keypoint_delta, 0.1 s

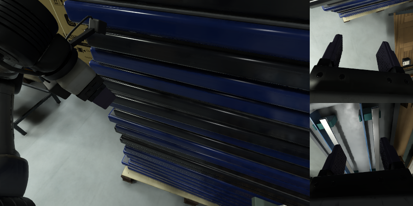R 543 386 -131, 1 100 0, 94 -1 -35, 67. L -132 237 247, 27 92 28, 73 0 -69, 67. Base. Head 44 48. Camera 623, 0 74 67, 100 0 0

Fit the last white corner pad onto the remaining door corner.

R487501494498499500498501500 L500500500 B500500500 E500500
